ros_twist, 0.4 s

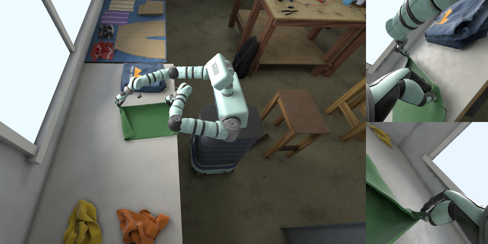R 799 -101 868, 30 16 -94, 83 44 34, 0, tips 11 39 103, 19 48 104, 3 39 103. L 443 -102 867, 0 0 -100, -100 9 0, 0, tips 14 -29 105, 18 -41 105, 3 -39 105. Base. Camera 474 715 1932, -9 -53 -85, -100 7 6

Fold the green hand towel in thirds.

right_twist: {linear: {x: 0.011, y: -0.049, z: -0.051}, angular: {x: -0.06, y: 0.09, z: 0.05}}
right_gripper: {position: 0.000}
right_thumb: {thumb_x: 0.000, thumb_y: 0.000, thumb_z: 0.000}
right_index: {index_x: 0.000, index_y: 0.000, index_z: 0.000}
right_middle: {middle_x: 0.000, middle_y: 0.000, middle_z: 0.000}
left_twist: {linear: {x: 0.011, y: -0.049, z: -0.052}, angular: {x: 0.00, y: 0.01, z: -0.13}}
left_gripper: {position: 0.000}
left_thumb: {thumb_x: 0.000, thumb_y: 0.000, thumb_z: 0.000}
left_index: {index_x: 0.000, index_y: 0.000, index_z: 0.000}
left_middle: {middle_x: 0.000, middle_y: 0.000, middle_z: 0.000}
cmd_vel: {linear: {x: 0.000, y: 0.000}, angular: {z: 0.000}}
